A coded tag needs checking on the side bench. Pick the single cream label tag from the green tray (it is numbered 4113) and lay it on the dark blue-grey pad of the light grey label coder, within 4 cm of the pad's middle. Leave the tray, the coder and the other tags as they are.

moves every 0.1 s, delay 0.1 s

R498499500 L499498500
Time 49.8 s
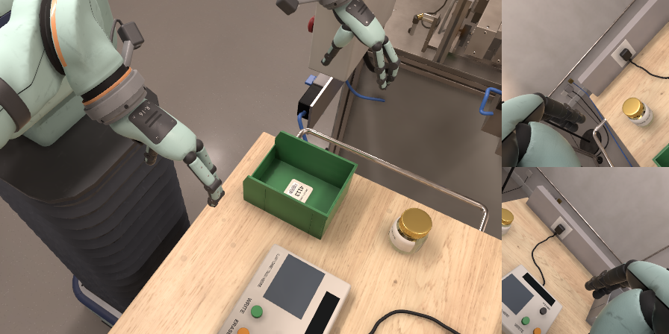C555 R478608323499600500584500446080t513490603i518589604m503589605e415568274 L541618378499600501416499554081t513510603i518411604m503411605e517595462

Rm500499500
Ri498500500m500484499
Ri496500500m500463488 L498499500
Ri496500500m501452468
Ri497500500m502463463
Rm502482471
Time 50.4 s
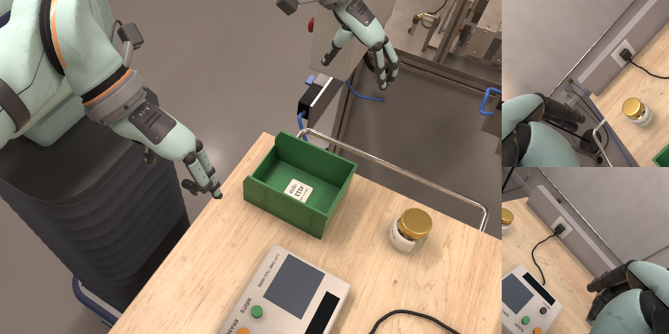C555 R478608323499600500584500446063t513490603i514589604m504541579e415568274 L541618378499600501416499554081t513510603i518411604m503411605e517595462

Rm501495487
Rm500498494
Rm500500496
R504503505t500506501i499495501
R511511513t500509500i499490498
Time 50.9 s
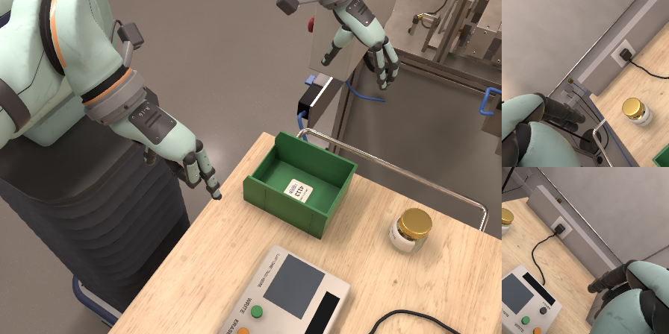C555 R479609323499600500584500446059t513490604i513588604m505536563e416569275 L541618378499600501416499553081t513510603i518411604m503411605e517595462

R518518520501500499500t500510498i500492499
R523523526t500506497i500493495
R525526528501500499500t500505494i500496495
R525527528502499498500t500506499i500495500e532524520
R524527528t500517500i501485499m500500498e531527521
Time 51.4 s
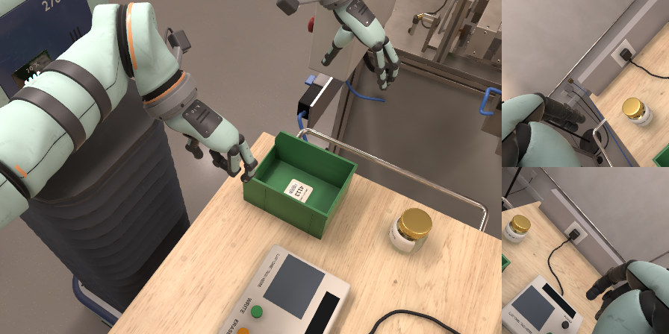C555 R494624339500600502584501446039t513504600i513575601m505537563e433576284 L541618378499600501416499553081t513510603i518411604m503411605e517595462

R524527528501500498500t500502499i500499500m500500499e528526523
R525527528501500498500t501508498i501492498m500500498
R526526529502499498500t501511496i501490497m500500497
R525527529t500493498i500506498m500500501
R524527528501500498500t500495500i500504500m500500501
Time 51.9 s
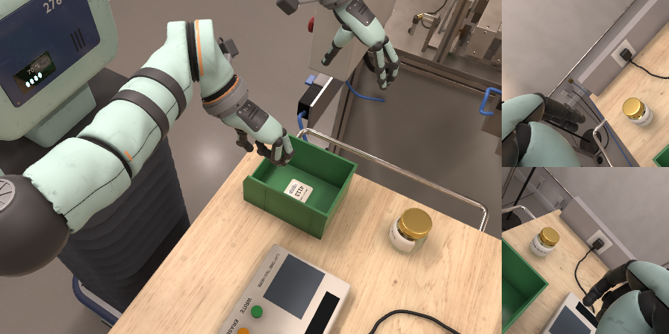C555 R507638353501600503585501447021t513516599i514563599m505537560e447589300 L541618378499600501415499553081t513510603i518411604m503411605e517595462

R523529526502500498500t500495496i500503495m500500503
R522530525t499501493i500500492
R519534521501499498500t499495498i499506499m500500501
R516538518502499497500t498493502i499509504
R512541514t500494503
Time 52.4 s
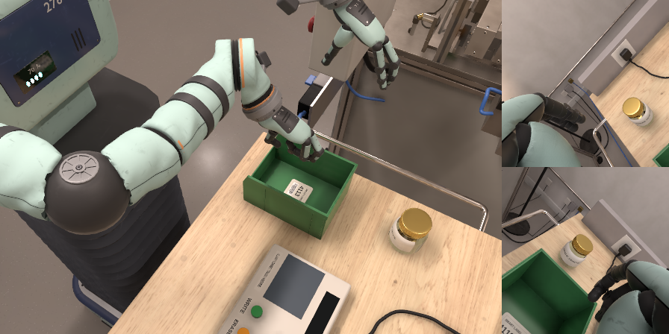C555 R520660367503600506585501447038t512505596i513575598m505537563e454603315 L541618378499600501416499553081t513510603i518411604m503411605e517595462

R508543510t500497502i500502502
R504541506
R501537503
R500531501
R500524500
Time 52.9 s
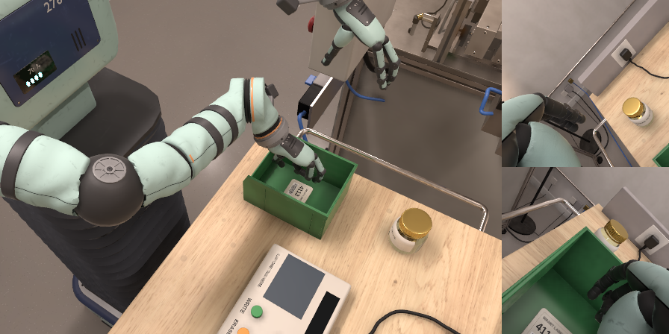C555 R523681370503600506585500447040t512503598i513576598m505537563e453616324 L541618378499600501416499553081t513510603i518411604m503411605e517595461

R499514500
R499504499
hold
hold
R498498500
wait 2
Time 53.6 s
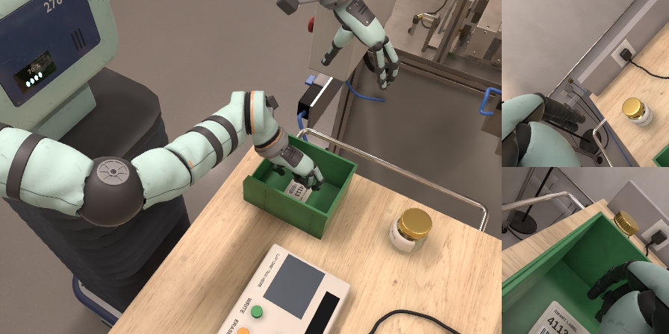C555 R523683370504600506585500447040t512503598i513576598m505537563e452619325 L541618378499600501416499554081t513510603i518411604m503411605e517595461

R497497500
hold
hold
R500507499500501500500
R501516499e498506511
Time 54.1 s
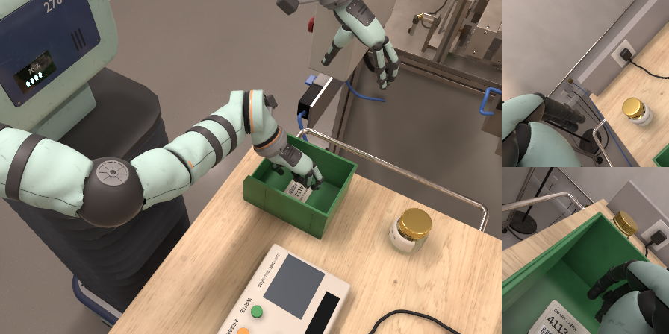C555 R523686370504600507585500447040t512503598i513576598m505537563e452619325 L541618378499600501416499553081t513510603i518411604m503411605e517595461

R500517499500501500500e498506511
R499514499
R498511500
R498507500
hold
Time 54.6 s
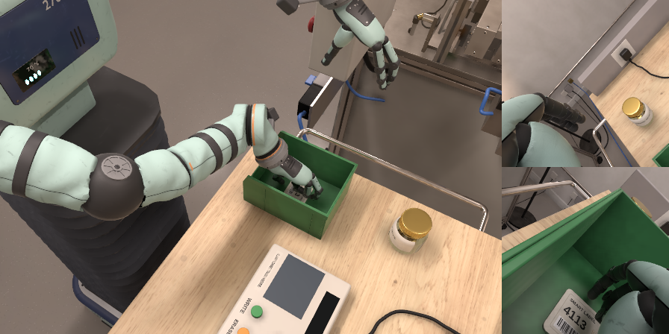C555 R523692370503600506584501446040t512503597i513576598m505537563e451623329 L541618378499600501416499553081t513510603i518411604m503411605e517595462

hold
hold
R499501499t500505494i500495494
R499503499
R499504500i500495494
R498502500t500504497i500496497
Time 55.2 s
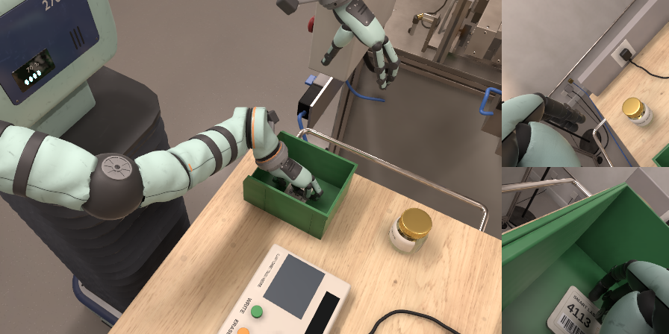C555 R523694370504600506584500446033t512508592i513570593m505537563e450624330 L541618378499600501416499553081t513510603i518411604m503411605e517595462

R498501499t501505499i501495499
Rt501505499
Rt500502500i500499500
Rt500503500i500496499m500500499
Rm500500498
Rt500504499i501494499m500500497
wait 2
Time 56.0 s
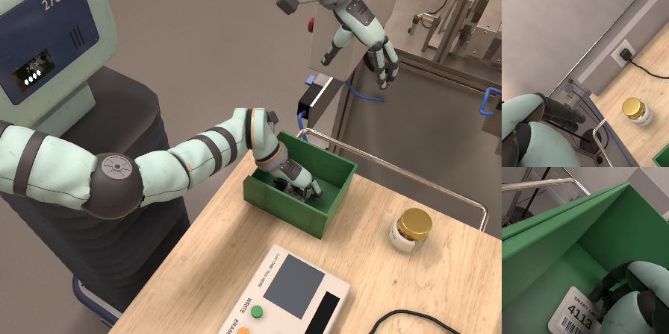C555 R523694370504600506584500446028t514511591i513568591m505537560e450624330 L541618378499600501416499554081t513510603i518411604m503411605e517595461

R499496500
R499490500
R499484499i500493499m500500498
R498479500
R498473500t499505499i501491498m500500498
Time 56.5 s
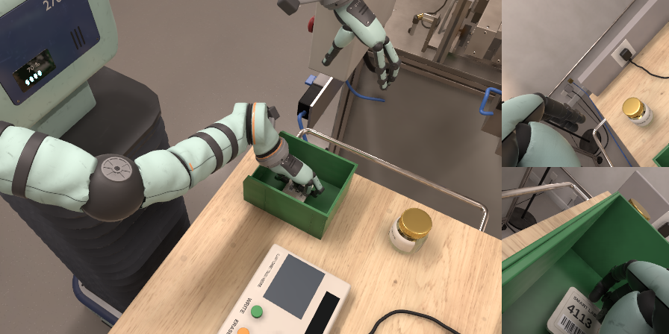C555 R523688370504600506584500446028t514512591i513568592m505537558e451621327 L541618378499600501416499553081t513510603i518411604m503411605e517595462

R498468499e505483491
R498461498e506478489
R499455496t499507498i501490497m500500498e505477488
R498456489e502478483
R496460480t500509498i502489497e499479477
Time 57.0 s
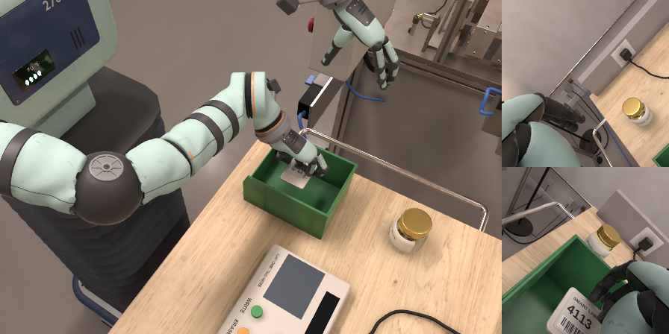C555 R523667367504600506584500446028t513512591i513568592m505537556e453610320 L541618378499600501416499554081t513510603i518411604m503411605e517595462

R495470468i502488497m500501498
R495482459
R494493454t500511497i502487496m500501498
R493499453
R494501453500499500500
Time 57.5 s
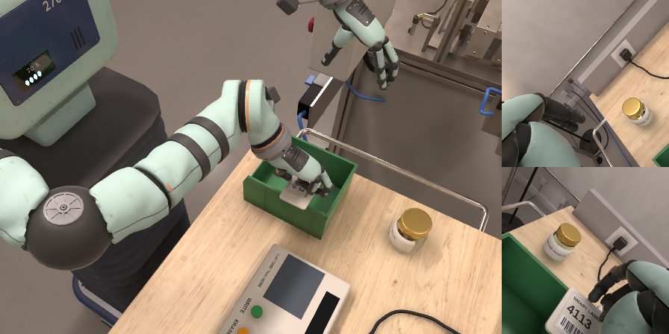C555 R521659345504600507584500446028t513512592i514568592m505538554e447605301 L541618378499600501416499554081t513510603i518411604m503411605e517595462

R494503454
R494509456
R494516459e482506481
R495527467e486511488
R496535477
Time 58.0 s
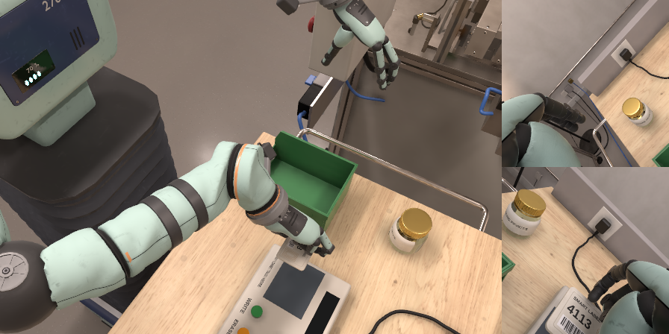C555 R519668322504600507585500447028t513512592i514568592m505538553e436609289 L541617378499600501416499554081t513510603i518411604m503411605e517595462

R498535487
R499529494
R498522498
R498516500
R498510501
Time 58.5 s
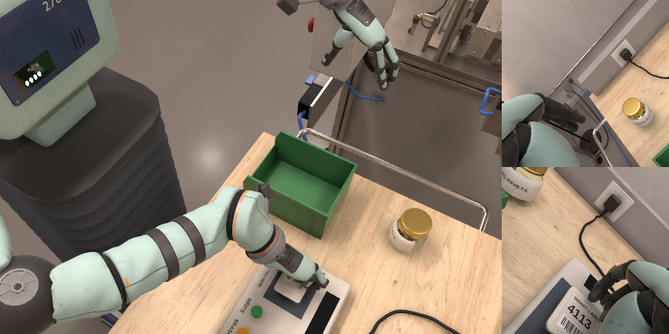C555 R518683319504600506585500447028t513512592i514568592m505538553e434618290 L541618378499600501416499554081t513510603i518411604m503411605e517595462

R498505500 L498498500
hold
R499499500
hold
hold
R498497500500499500500t500508498i501489497
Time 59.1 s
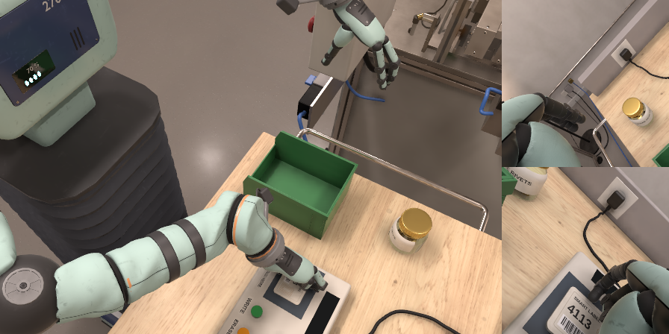C555 R518685319504600506585500447028t513512592i514568592m505538553e434619291 L541618378499600501416499553081t513510603i518411604m503411605e517595462

R498494499t500503499i500496499
R499492499t500499500i500501500
R499490500t499499500i500502500
R497484501t500498500i500503500
R495477501t500495503i500505504m500499502
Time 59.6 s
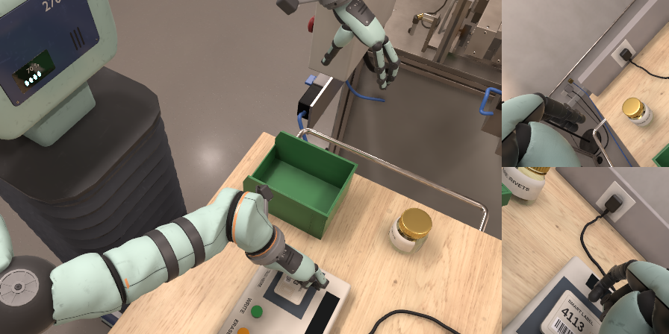C555 R518680319504600507585500448030t513511592i514569592m505538553e434617289 L541618378499600501416499554081t513510603i518411604m503411605e517595462

R493468503t500491507i500506507m500499505e499481491
R489460506i500506507m500500505e499476490
R482457510i499504504m500500505e496476489
R477460514m500500504e495477490
R476469514m500499504
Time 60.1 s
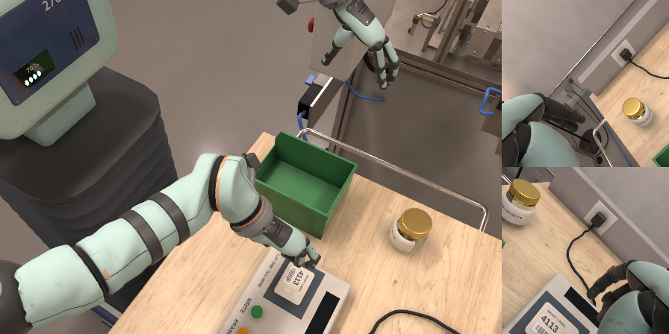C555 R511661323504600506585499448042t513502598i513577600m505537560e432605283 L541618378499600501416499554081t513510603i518411604m503411605e517594462

R479479512
R488489507
R496496502
hold
hold
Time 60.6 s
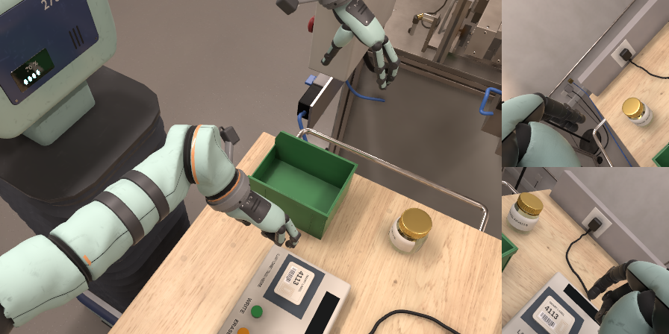C555 R506655326504600506585500448042t513502599i512577600m505536562e431601282 L541618378499600501416499554081t513510603i518411604m503411605e517595462

hold
hold
hold
hold
hold
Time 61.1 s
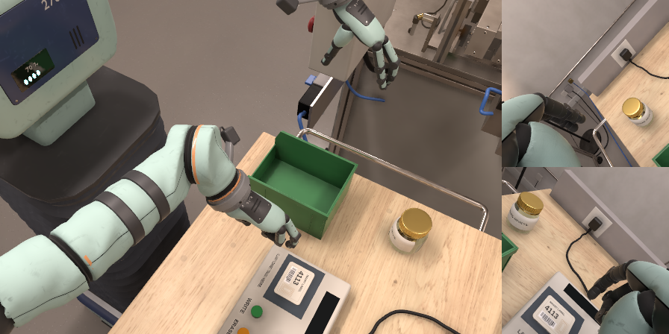C555 R505655326504600506585500448042t513502599i512577600m505536562e431601282 L541618378499600501416499554081t513510603i518411604m503411605e517595462

hold
hold
hold
